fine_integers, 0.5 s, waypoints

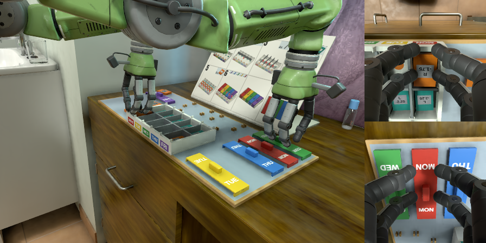R 577 -274 69, 0 0 -100, -100 0 0, 20, tips 18 -18 147, 18 18 147, -18 18 146, -18 -18 146. L 397 74 59, -12 1 -99, 3 100 0, 12, tips 19 14 146, 18 -14 147, -18 -17 147, -18 17 147. Base. Camera 81 -541 309, 57 73 -39, 80 -60 4
57658,-27424,6889,22205,-22210,-17,2019,1837,-1771,14650,1842,1848,14687,-1842,1776,14636,-1842,-1811,14622,39727,7374,5860,-417,-30174,-55,1194,1850,1415,14621,1842,-1379,14654,-1842,-1674,14730,-1842,1709,14736,0,0,0

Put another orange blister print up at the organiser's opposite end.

57682,-27438,6871,22206,-22211,-27,2008,1837,-1697,14617,1842,1858,14677,-1842,1810,14647,-1842,-1843,14631,39749,7381,5873,-417,-30171,-54,4474,1850,3142,14703,1842,-3029,14728,-1842,-1390,14017,-1842,1319,14039,-3,9,-1
